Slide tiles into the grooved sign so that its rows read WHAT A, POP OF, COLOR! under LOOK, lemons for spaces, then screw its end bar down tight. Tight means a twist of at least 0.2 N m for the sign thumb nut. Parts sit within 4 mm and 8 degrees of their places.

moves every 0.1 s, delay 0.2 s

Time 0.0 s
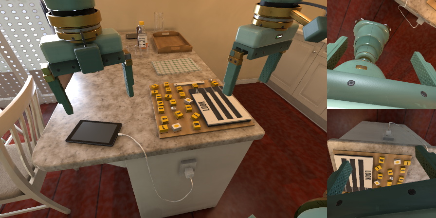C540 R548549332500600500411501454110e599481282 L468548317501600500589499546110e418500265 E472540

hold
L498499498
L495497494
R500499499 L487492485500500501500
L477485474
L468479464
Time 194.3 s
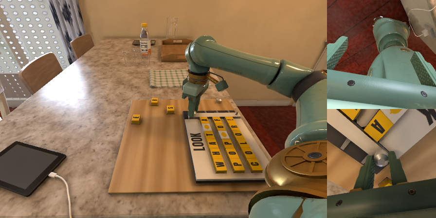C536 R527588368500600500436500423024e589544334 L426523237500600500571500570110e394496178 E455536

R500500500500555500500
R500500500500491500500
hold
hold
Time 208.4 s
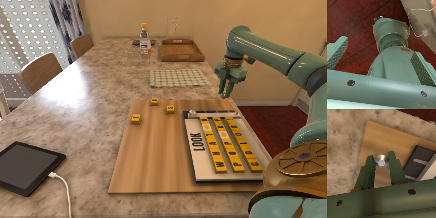C536 R565583393500600501566501425023e596535328 L426523237500600500571500570110e394496178 E455536

R508497470499449500500e518481476
R508499471500449500500e517486476
R508499470500449501500e517492476
R508500470500449500500
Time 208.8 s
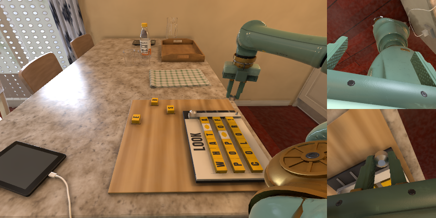C536 R568580381500600501600500492023e604526318 L426523237500600500571500570110e394496178 E455536

R508501472500450500500
R507502475499455500500
R506503479499464500500
R504503486500477500500
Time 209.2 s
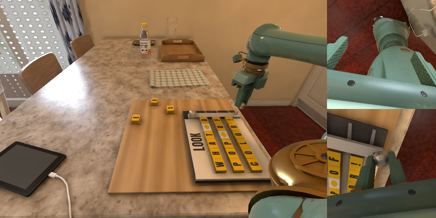C536 R571581369500600501579500561023e611525308 L426523237500600500571500570110e394496178 E455536

R502503493500488500500
R500501497499495500500
R500500499
hold
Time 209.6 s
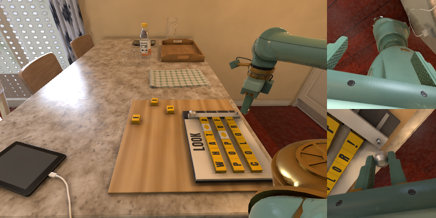C536 R572582365500600500563500578023e612526305 L426523237500600500571500570110e394496178 E455536

hold
R500499500
R498500502
R497501503501500500500
R496501503
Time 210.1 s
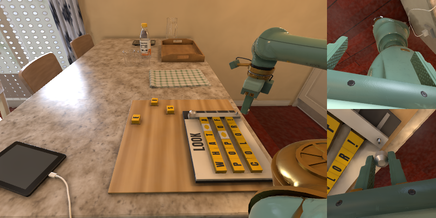C536 R572582365500600500563500578023e612526305 L426523237500600500571500570110e394496178 E455536

R496500503
R496500503
R496500503
R496500503
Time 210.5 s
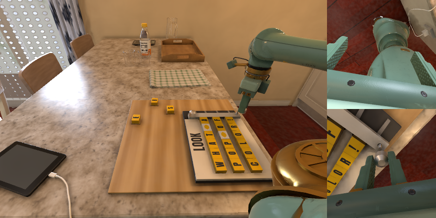C536 R570583367500600501563500578023e612527306 L426523237500600500571500570110e394496178 E455536

R496500503
R496501503
R497502503
hold
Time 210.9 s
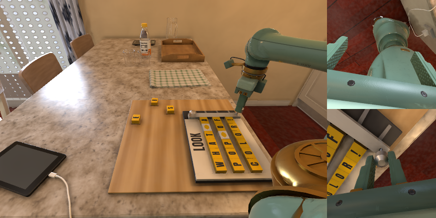C536 R568583368500600501563500578023e610527309 L426523237500600500571500570110e394496178 E455536

R500501500
R500502499
R500503499
R500503499
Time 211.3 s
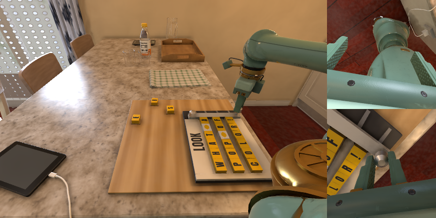C536 R568584369500600501563500578023e610528310 L426523237500600500571500570110e394496178 E455536

R501503500
R501503500
R500503500
R500503499
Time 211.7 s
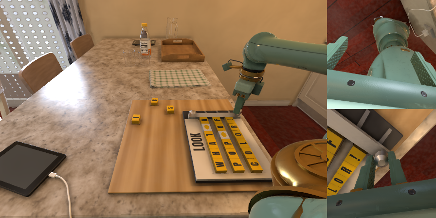C536 R568586369500600501563500578023e610528309 L426523237500600500571500570110e394496178 E455536

R500502499
R500502500
R500502500
R500503500
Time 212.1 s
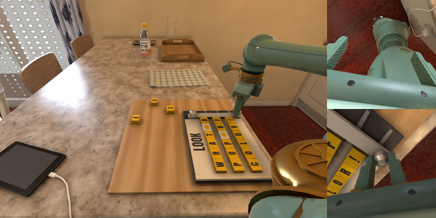C536 R568587369500600501563499578023e610528310 L426523237500600500571500570110e394496178 E455536

hold
R500500500
hold
hold
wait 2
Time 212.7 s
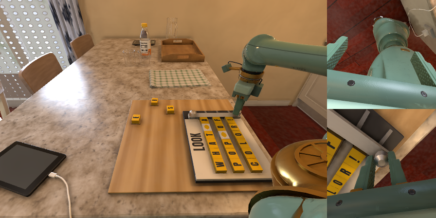C536 R568587369500600501563499578023e610528310 L426523237500600500571500570110e394496178 E455536

hold
R500500500500502500506
R500500500500506500500
R500500500500515500500
R500500500499526500500
R500500500499537500500
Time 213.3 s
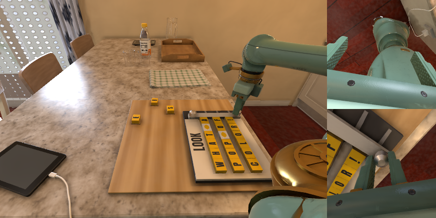C536 R568587369500600501571499570024e610527310 L426523237500600500571500570110e394496178 E455536

R500500499500545500500
R500500499500549501500e499491498
R499500499499551501500
R499500499499551500500
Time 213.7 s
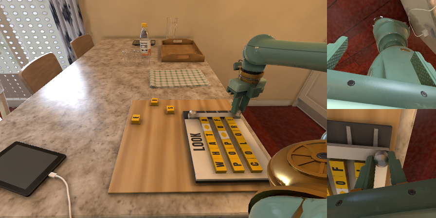C536 R568587369500600501598500522024e609524309 L426523237500600500571500570110e394496178 E455536

R499500499499552500500
R499500499499551501500e496489500
R499500499499552501500
R498500499499551500500
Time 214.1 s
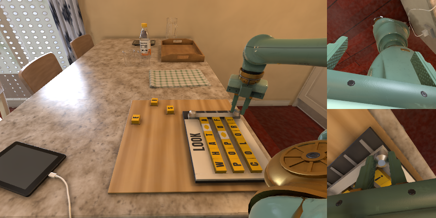C536 R568587369500600501585500447024e608519309 L426523237500600500571500570110e394496178 E455536

R498500499499552500500
R498500499499552501500e493486501
R498500500499552501500
R498500500499552501500
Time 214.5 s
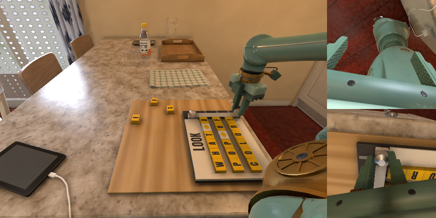C536 R568587369500600501522501403024e605512309 L426523237500600500571500570110e394496178 E455536

R498500500500552501500
R498500500499552500500
R498500500499551500500
R498500501500552501500
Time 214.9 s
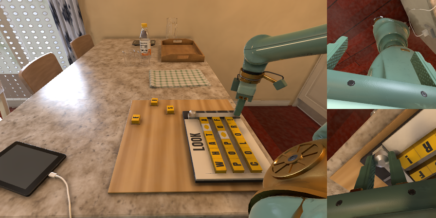C536 R568587369500600501446501416024e601505310 L426523237500600500571500570110e394496178 E455536

R498500501500552501500
R498500501499552501500e484485503
R498500501499551501500e492493502
R498500501500551500500e498498501
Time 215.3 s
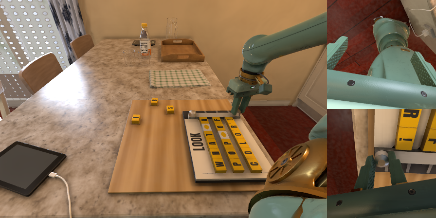C536 R568587369500600501402500479024e594496311 L426523237500600500571500570110e394496178 E455536

R499500501500551500500e501501500
R499500501500552501500e501501500
R499500501500552501500e501501500
R499500501500551500500e502502500
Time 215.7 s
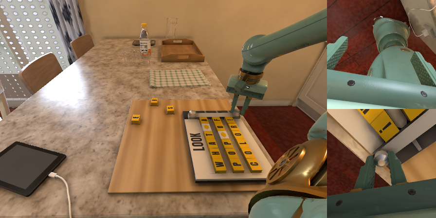C536 R568587369500600500422500562024e591494311 L426523237500600500571500570110e394496178 E455536

R499500501500548500500e501501500
R499500500500541501500e500500500
R499500500500531501500e500500500
R499500500500519500500
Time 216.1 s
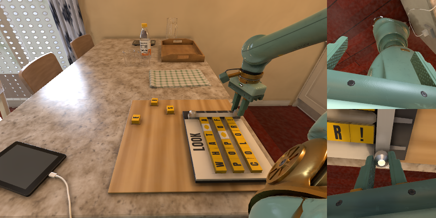C536 R568587369500600501482499598024e591494311 L426523237500600500571500570110e394496178 E455536

R499500500500510500500
hold
hold
R500500500500500500500
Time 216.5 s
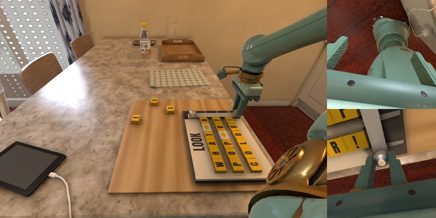C536 R568587369500600501501499600024e590493312 L426523237500600500571500570110e394496178 E455536

hold
hold
hold
R500500500500500500500
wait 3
R500500500500500500515
R500500500500499500511
R500500500500498501500
R500500500500497501500
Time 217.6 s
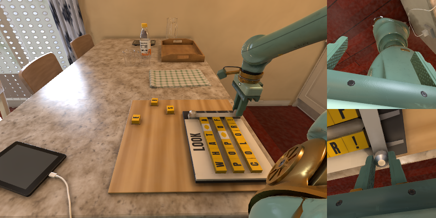C536 R568587369501600501501499600039e590493312 L426523237500600500571500570110e394496178 E455536

R500500499500494500500
R500499499500485500500
R500499500500475500500
R501499500501463500500
